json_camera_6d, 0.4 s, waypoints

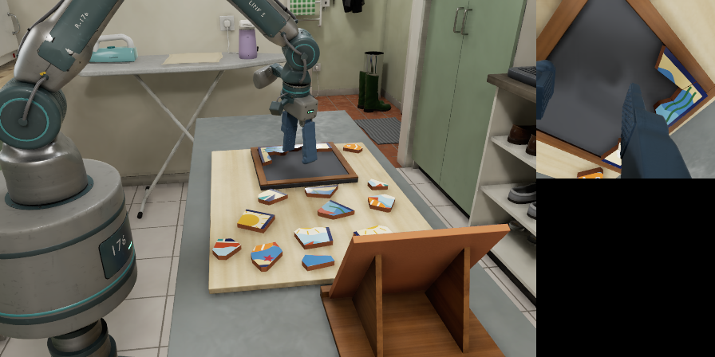R 55 -79 1114, -6 82 57, -55 -50 66, 68. Base. Camera 1355, -2 -90 -44
{"arm": {"position": [0.055, -0.079, 1.114], "rotation": [-0.831, 0.276, -0.483, -0.554, -0.502, 0.664], "gripper": 0.068}, "base": [0.000, 0.000, 0.000]}

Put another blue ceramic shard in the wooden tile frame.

{"arm": {"position": [0.081, -0.009, 1.012], "rotation": [-0.475, 0.399, -0.784, -0.876, -0.304, 0.375], "gripper": 0.068}, "base": [0.000, 0.000, 0.000]}
